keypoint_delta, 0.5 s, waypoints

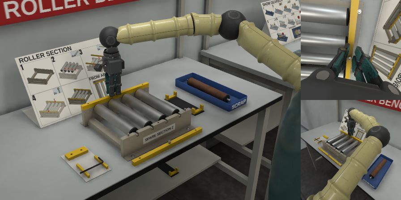R -158 667 1339, 0 100 0, -48 0 88, 18. Camera 783, 0 47 88, 100 1 0

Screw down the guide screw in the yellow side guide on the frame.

R512501493518500534478500466
